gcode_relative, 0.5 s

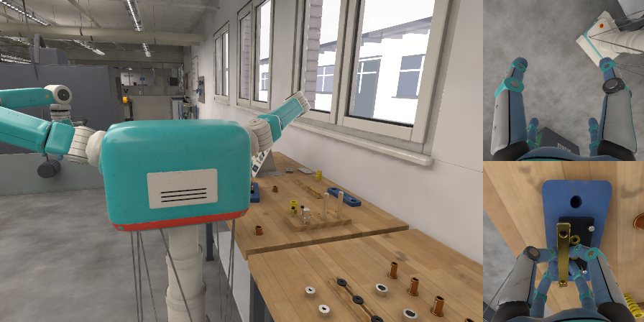R 385 -330 77, 0 0 -100, -88 -48 0, 19, tips 0 -17 123, 16 0 123, 0 16 123, -17 0 122. L 290 401 278, 0 0 -100, 0 -100 0, 126, tips 0 73 123, 73 0 123, 0 -73 123, -73 0 123. Base. Camera -878 50 529, 93 -27 -26, -28 -96 1

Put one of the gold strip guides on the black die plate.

T1 G91 G1 X1.1 Y-1.2 Z-7.0 A-0.8 B-0.4 C0.0 S4.9
T1 M100 (index) 0.1 0.0 -1.0
T1 M100 (middle) 1.0 0.6 0.4
T1 M100 (ring) -0.9 0.0 -1.0
